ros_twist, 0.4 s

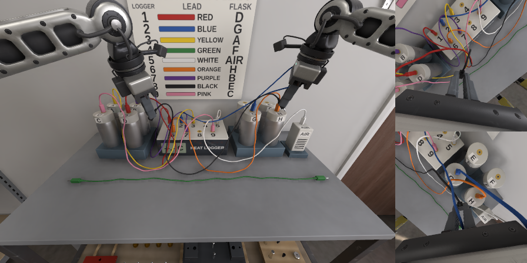R 558 -288 1032, 25 11 -96, 84 -51 16, 11. L 517 111 1022, 28 -11 -95, -83 -52 -19, 11. Base. Head -3 31. Camera 131 -4 1192, 85 -4 -52, -4 -100 0

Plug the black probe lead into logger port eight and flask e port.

right_twist: {linear: {x: 0.136, y: 0.048, z: 0.037}, angular: {x: 0.53, y: -0.27, z: -0.25}}
right_gripper: {position: 0.000}
left_twist: {linear: {x: 0.136, y: -0.167, z: 0.011}, angular: {x: -0.53, y: -0.25, z: 0.27}}
left_gripper: {position: 0.000}
cmd_vel: {linear: {x: 0.000, y: 0.000}, angular: {z: 0.000}}
head: {pan: 0.00, tilt: 0.00}
